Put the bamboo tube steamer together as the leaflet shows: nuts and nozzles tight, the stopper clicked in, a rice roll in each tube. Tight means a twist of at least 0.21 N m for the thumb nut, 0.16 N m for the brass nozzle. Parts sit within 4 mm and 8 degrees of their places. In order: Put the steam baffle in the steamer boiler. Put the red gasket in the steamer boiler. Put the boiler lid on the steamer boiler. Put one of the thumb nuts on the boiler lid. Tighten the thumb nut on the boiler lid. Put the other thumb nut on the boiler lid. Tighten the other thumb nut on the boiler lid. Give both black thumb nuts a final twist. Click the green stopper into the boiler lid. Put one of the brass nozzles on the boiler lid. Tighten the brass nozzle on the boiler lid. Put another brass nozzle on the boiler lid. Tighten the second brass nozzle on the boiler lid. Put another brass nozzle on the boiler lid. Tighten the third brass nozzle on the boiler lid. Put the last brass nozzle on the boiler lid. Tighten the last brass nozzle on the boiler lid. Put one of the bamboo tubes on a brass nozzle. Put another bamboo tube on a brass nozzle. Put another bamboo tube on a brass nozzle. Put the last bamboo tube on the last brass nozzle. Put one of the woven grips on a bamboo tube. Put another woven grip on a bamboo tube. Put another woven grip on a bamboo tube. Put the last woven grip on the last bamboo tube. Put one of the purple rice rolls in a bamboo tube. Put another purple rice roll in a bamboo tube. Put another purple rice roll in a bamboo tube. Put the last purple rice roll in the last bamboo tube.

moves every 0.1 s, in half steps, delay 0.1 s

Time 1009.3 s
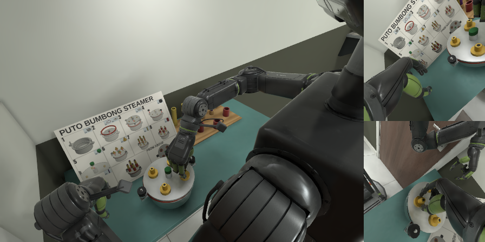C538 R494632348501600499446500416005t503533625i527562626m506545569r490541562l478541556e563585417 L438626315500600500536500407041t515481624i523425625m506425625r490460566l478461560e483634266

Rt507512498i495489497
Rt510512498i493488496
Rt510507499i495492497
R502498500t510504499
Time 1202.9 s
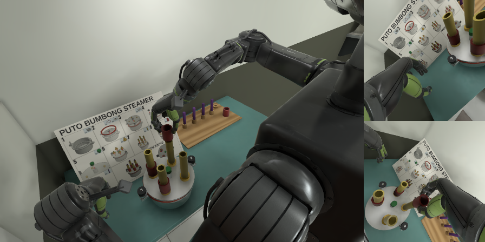C538 R481598364499600499407499537030t515524624i524569626m506569625r490543556l478542551e555551414 L438626315500600500536500407041t515481624i523425625m506425625r490460566l478461560e485633266

hold
hold
R504500500
R504504498
R504506498498500500500
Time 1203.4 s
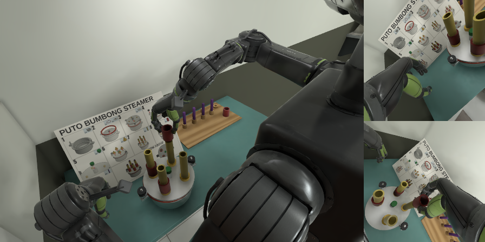C538 R482599364499600499407499537030t515524624i523569626m506569625r490543556l478542551e555551414 L438626315500600500536500407041t515481624i523425625m506425625r490460566l478461560e485633266

R504506498
R504504500
hold
hold
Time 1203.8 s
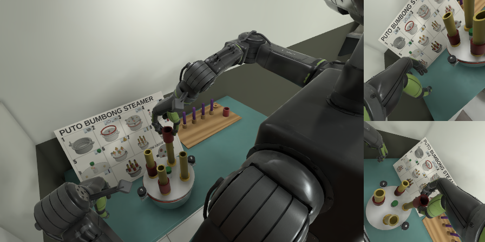C538 R482600363499600499407500537030t515524624i523569626m506569625r490543556l478542551e555553414 L438626315500600500536500407041t515481624i523425625m506425625r490460566l478461560e485633266

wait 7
R502498498
R502500498
hold
R504500500
R504502500
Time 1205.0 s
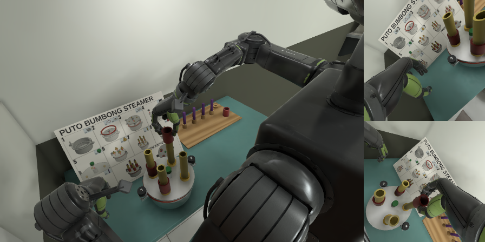C538 R482600363499600499407500537030t515524624i523569626m506569625r490543556l478542551e555553414 L438626315500600500536500407041t515481624i523425625m506425625r490460566l478461560e485633266

R504504500
R504504500
R504506500
R504508500
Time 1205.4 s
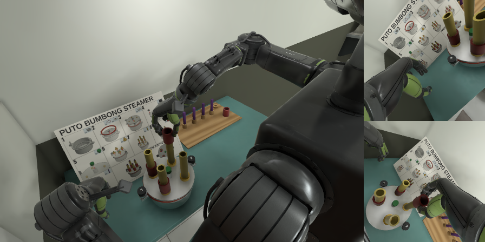C538 R482601363499600498407500537030t515524624i523569626m506569625r490543556l478542551e555553414 L438626315500600500536500407041t515481624i523425625m506425625r490460566l478461560e485633266

R502508500
R502508500
R502510500
R504512500
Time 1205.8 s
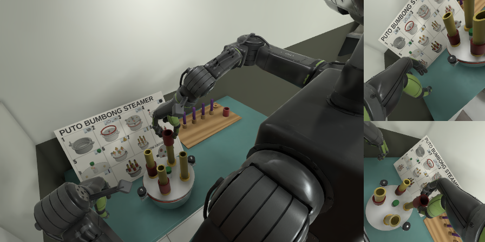C538 R482604363499600498407500537030t515524624i523569626m506569625r490543556l478542551e555555414 L438626315500600500536500407041t515481624i523425625m506425625r490460566l478461560e485633266

R504512500
R504510500
R504508500500500500500
R502508500
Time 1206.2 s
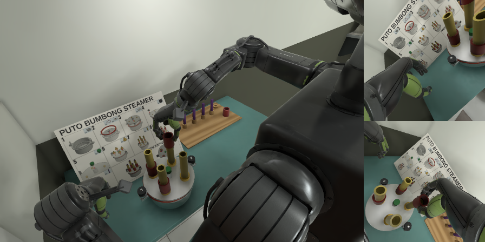C538 R482607363499600498407500537030t515524624i523569626m506569625r490543556l478542551e555557414 L438626315500600500536500407041t515481624i523425625m506425625r490460566l478461560e485633266

R502510500
R504510500
R504510500
R504508500
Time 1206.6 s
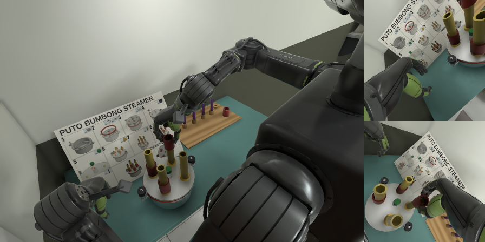C538 R482609363499600498407500537030t515524624i523569626m506569625r490543556l478542551e555558414 L438626315500600500536500407041t515481624i523425625m506425625r490460566l478461560e485633266

R504508500
R502508500
R502510500
R502510498
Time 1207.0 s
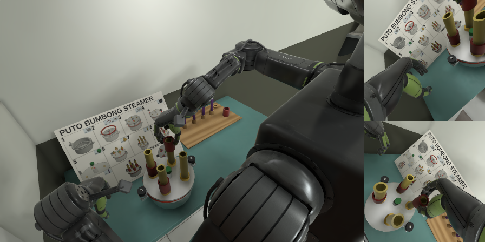C538 R482611363499600498407500537030t515524624i523569626m506569625r490543556l478542551e555560414 L438626315500600500536500407041t515481624i523425625m506425625r490460566l478461560e485633266

R504510500
R504510500
R504510500
R502510498
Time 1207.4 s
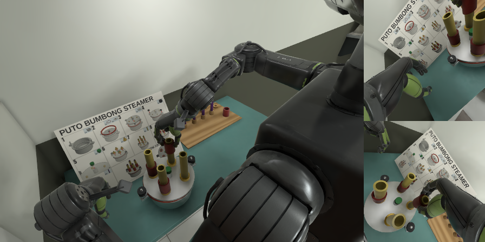C538 R482614363499600498407500537030t515524624i523569626m506569625r490543556l478542551e554561414 L438626315500600500536500407041t515481624i523425625m506425625r490460566l478461560e485633266

R502510500
R502510500e498500498
R504510500
R504510500
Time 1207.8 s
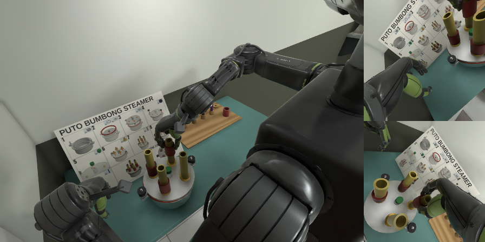C538 R482617363499600498407500537030t515524624i523569626m506569625r490543556l478542551e554562414 L438626315500600500536500407041t515481624i523425625m506425625r490460566l478461560e485633266

R504510502
R502508502
R502508500
R502510498
